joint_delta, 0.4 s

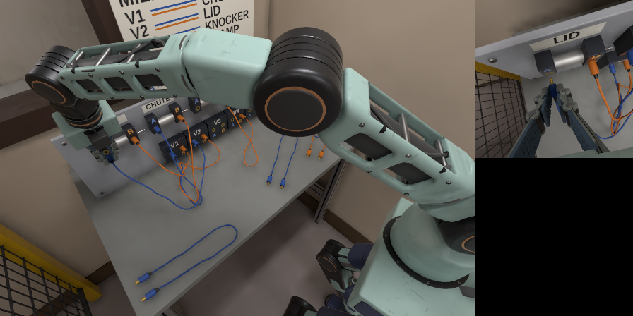R joints -32 51 -11 50 -5 61 38, 715 281 994, 39 -6 -92, -17 -99 0, 12. Torso joints 303. Camera 179 384 1420, 46 -51 -72, -77 -64 -4

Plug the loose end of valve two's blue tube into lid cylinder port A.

R509516502469503513493488
